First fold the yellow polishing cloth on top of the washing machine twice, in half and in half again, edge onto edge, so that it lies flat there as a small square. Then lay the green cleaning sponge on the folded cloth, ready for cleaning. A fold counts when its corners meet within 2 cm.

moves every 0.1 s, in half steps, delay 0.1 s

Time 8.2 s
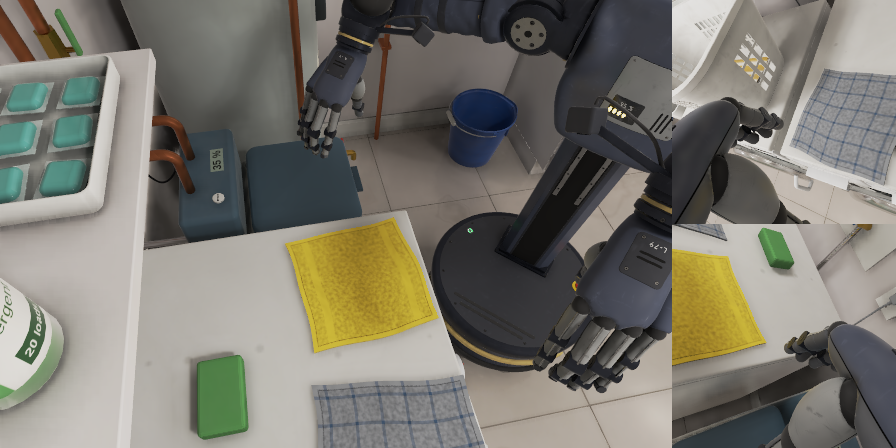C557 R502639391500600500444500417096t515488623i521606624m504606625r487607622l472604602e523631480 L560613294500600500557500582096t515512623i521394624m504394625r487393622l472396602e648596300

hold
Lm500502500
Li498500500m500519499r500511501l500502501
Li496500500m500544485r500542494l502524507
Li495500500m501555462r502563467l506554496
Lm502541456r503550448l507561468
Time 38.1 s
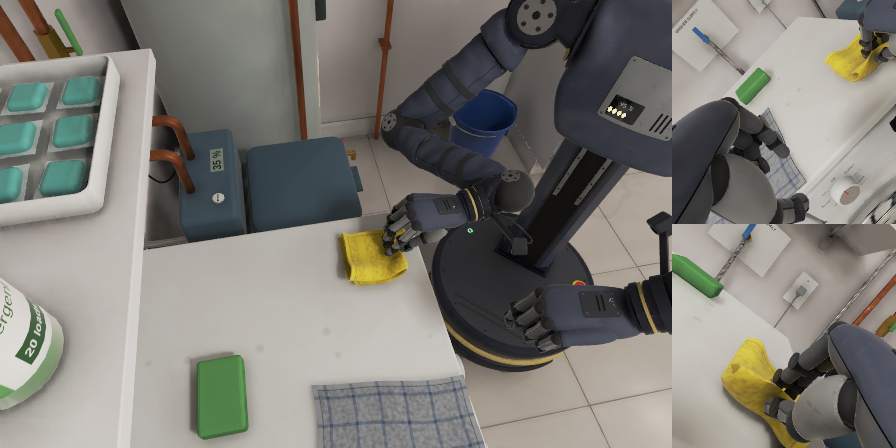C557 R526672351440579486423438482004t517540624i523557628m504560628r488554622l472554609e536675429 L567650306479598502597521489022t515479624i515427626m506457574r490460566l478460559e677627291

Rm500507499r500508499l499513502
Rm500504498r500509499l500513501
Rm500501498r499510500l501511500
Rm500499498r499512501l503511499
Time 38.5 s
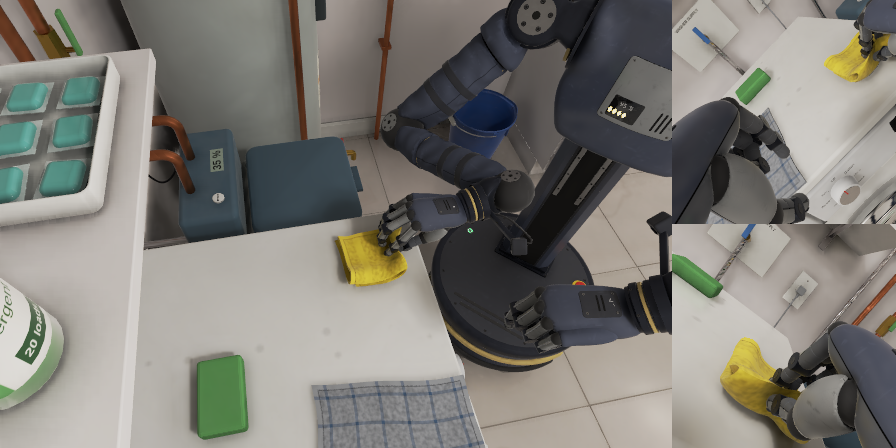C557 R526672351440579486423438482006t517542623i523558628m504566627r488565621l471570611e536675429 L567650306479598502597521489022t515479624i515427626m506457574r490460566l478460559e677627291

Rr499510501l502511498
hold
Rr500503500
hold
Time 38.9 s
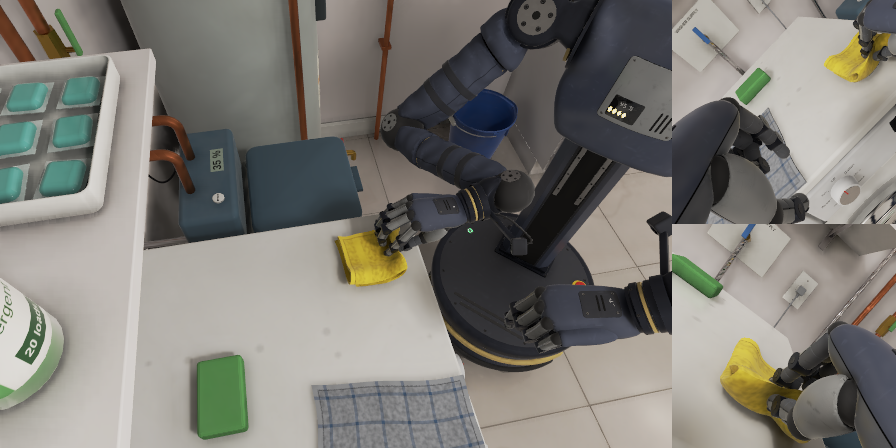C557 R526672351440579486423438482006t516542623i523558628m504566626r487576622l473580609e536675429 L567650306479598502597521489022t515479624i515427626m506457574r490460566l478460559e677627291

hold
Rm500492500
hold
hold
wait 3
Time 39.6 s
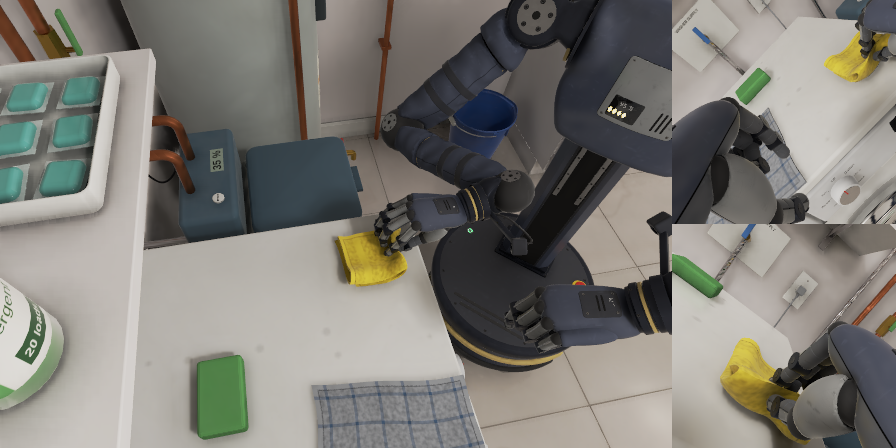C557 R526672351440579486423438482004t516542623i523558628m504562627r487576622l473580609e536675429 L567650306479598502597521489022t515479624i515427626m506457574r490460566l478460559e677627291

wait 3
R498480500502500504500e502502494
R496458498502500508500e505504486
R490444494501500512500e511506482
R484440491503498516500e515510483
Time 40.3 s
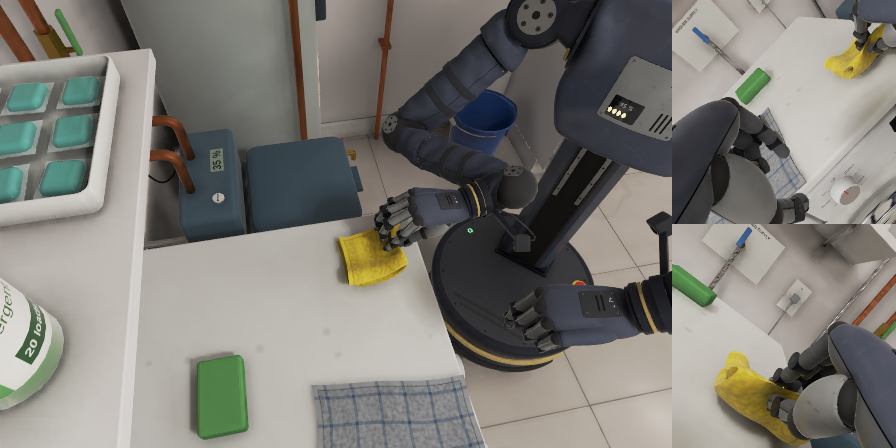C557 R525665351435575487427434482004t516542623i523558628m504562627r487576622l473580609e537676426 L567650306479598502597521489022t515479624i515427626m506457574r490460566l478460559e677627291

R474442489503498518500e515512487
R463450486501498518500e514510493
R451464482501498520500e514510501
R445478482503500520500e504502508
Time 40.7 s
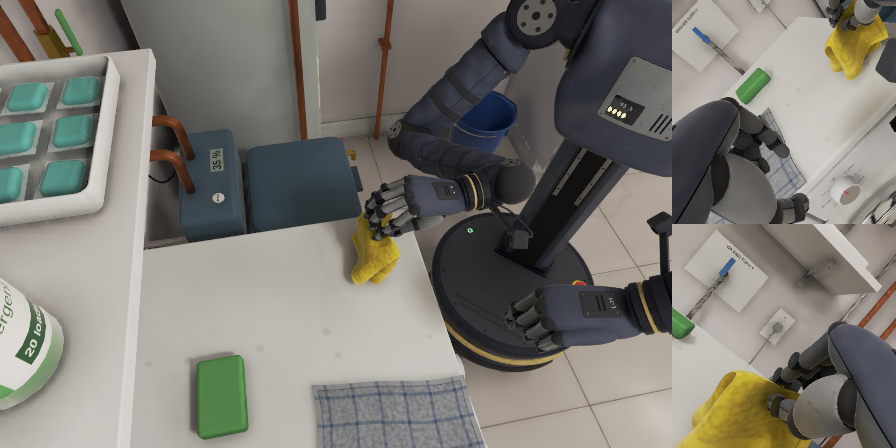C557 R515653347425565488438424479003t517543623i523559628m504563627r487576622l473580609e540678425 L567650306479598502597521489022t515479624i515427626m506457574r490460566l478460559e677627291

R447490486503500518500e489494514
R454498488501498514500e483488515
R474504493
R492502498
